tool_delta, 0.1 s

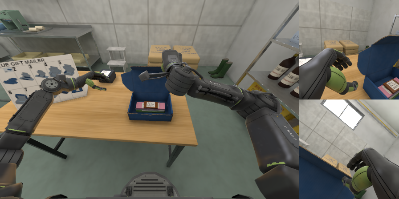R 69 228 442, 0 70 71, 1 -71 70, 27, tips 15 27 123, 17 69 124, 4 69 125, -13 69 122, -28 70 109. L -251 350 461, 78 61 12, -14 36 -92, 45, tips 15 -17 124, 21 -76 126, 4 -77 125, -12 -78 122, -27 -80 109. Base. Head 0 46. Camera 539, 0 72 69, 100 0 0

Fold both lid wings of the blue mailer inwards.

R459489495512516519515t500491501i502507501m500507501r500508500l500509500 L503483506501504479499t500500500i500499500m500499500r500501500l500500500 B500500500
